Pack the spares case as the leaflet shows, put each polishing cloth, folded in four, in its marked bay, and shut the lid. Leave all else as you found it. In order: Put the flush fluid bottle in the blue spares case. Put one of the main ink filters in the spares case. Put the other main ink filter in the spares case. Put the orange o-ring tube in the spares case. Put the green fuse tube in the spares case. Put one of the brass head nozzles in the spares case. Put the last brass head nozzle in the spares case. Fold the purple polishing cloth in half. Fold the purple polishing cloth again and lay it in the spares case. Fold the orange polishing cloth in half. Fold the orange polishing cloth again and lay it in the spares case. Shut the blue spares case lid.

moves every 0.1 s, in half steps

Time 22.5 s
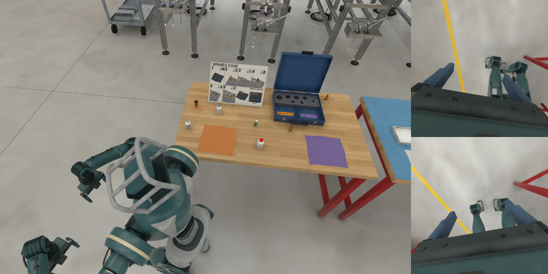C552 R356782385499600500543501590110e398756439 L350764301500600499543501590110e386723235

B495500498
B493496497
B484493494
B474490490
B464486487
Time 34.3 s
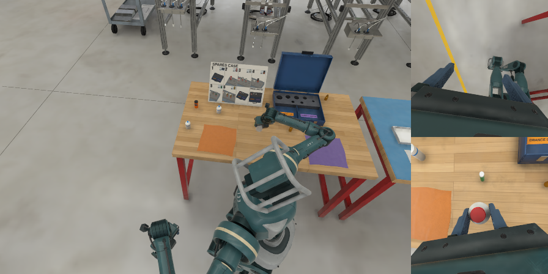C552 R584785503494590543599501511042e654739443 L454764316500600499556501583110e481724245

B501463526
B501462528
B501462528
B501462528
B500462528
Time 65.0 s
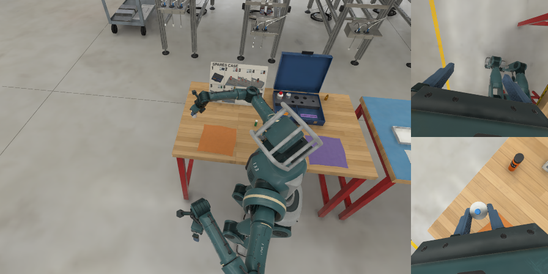C552 R477784528468590530569501572035e568740525 L488764333500600499533501594110e532723272

R594496521498520499500
R596500522501520498500e581494516
R597500520501520498500
R598500518498518499500
R600500518498518499500
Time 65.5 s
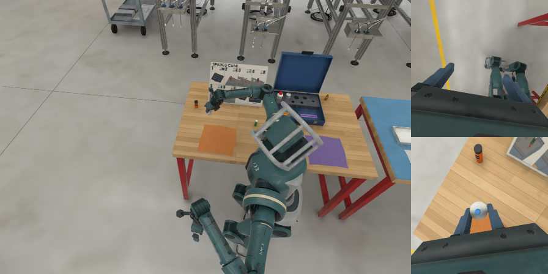C552 R505783534474590535581501558035e591740530 L488764333500600499533501594110e532723272

R598500518500518500500
R598498518501520498500
R597498520499520497500
R595496519498518499500
R595496519500518500500
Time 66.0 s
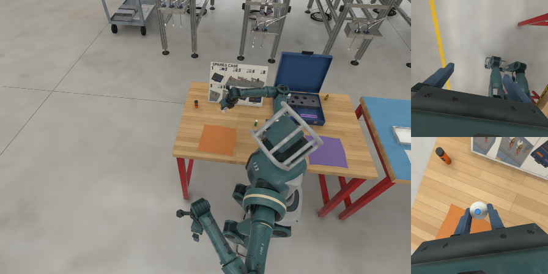C552 R531782539480590539590501543035e614739527 L488764334500600499533501594110e532723272

R595498519500520500500
R595498519500520500500
R596498517501518498500e580502460
R596498515501518498500e577504455
R596498517498518499500e576504448
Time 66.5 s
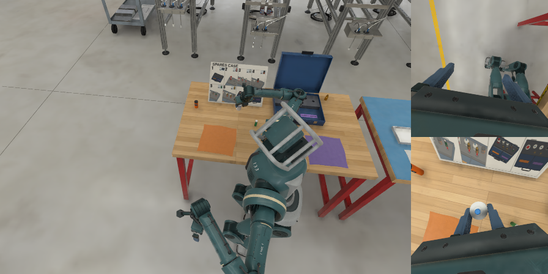C552 R557781544487590542596501527035e637739517 L488764334500600499533501594110e532723272

R596498517498518499500e573500445
R596498517500520500500e568502441
R593496518500520500500e562504439
R595498519500518500500e556504437
R595498519501518498500e551504435
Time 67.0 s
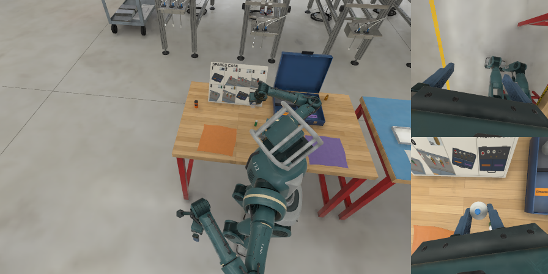C552 R583781549494590543599501510035e655740501 L488764334500600499533501594110e532723272

R598498518501520498500e546504436
R596498517500520500500e539504438
R596498517500518500500e535506438
R598496518500518500500e530506440
R596498517500520500500e523504447
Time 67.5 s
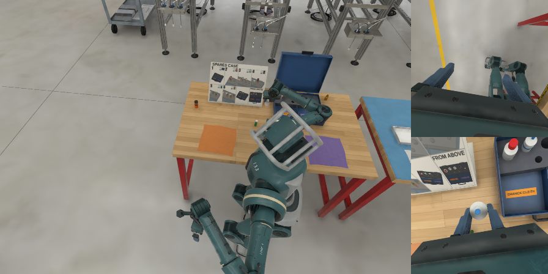C552 R606780554501590543600501495035e665741484 L488764334500600499533501594110e532723272

R595498519501520498500e519502454
R594500523501518498500e513510464
R592500527500518500500e503552480
R590500534500518500500e496566494
R585504541500516500500e495536502
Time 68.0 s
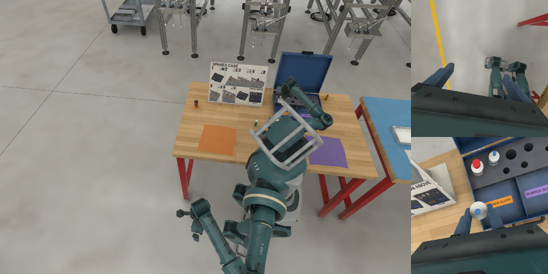C552 R634780562509590542597502476035e667749476 L488763334500600499533501594110e532723272

R583506548501514498500e497508509
R578504555501512498500e493496519
R577504559501512498500e491492526
R575506563501512498500e489492532
R575508563501512498500
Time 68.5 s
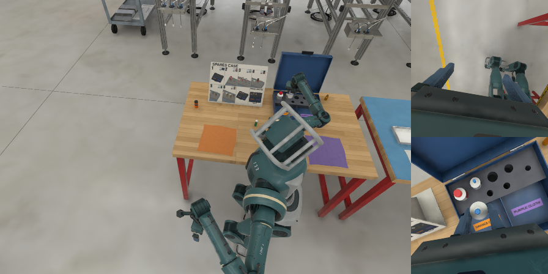C552 R655782577514591540594501465035e665750482 L488764334500600499533501594110e532723272

R573506562503510499500
R573504562503510499500
R572506560501512498500
R563516554501512498500
R552530546503510499500
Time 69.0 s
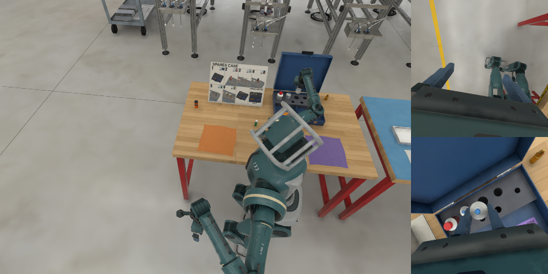C552 R674786592518590539590501456035e659747494 L488764334500600499533501594110e532723272

R532544528
R514552514
R502550507
R499542504
R498532499
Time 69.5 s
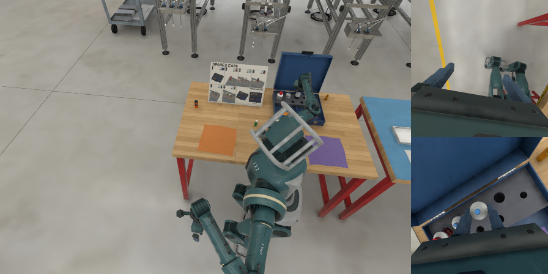C552 R677798594519590539589501455035e656751497 L488764334500600499533501594110e532723272

R498522499
R498512499
hold
hold
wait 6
R498500499
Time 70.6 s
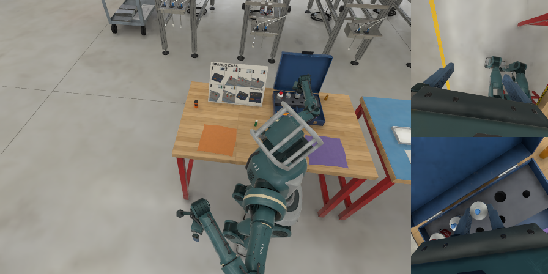C552 R677800594519590539589501455035e656752497 L488764333500600499533501594110e532723272

R496502499
hold
R500502500
R500504500
R500506500
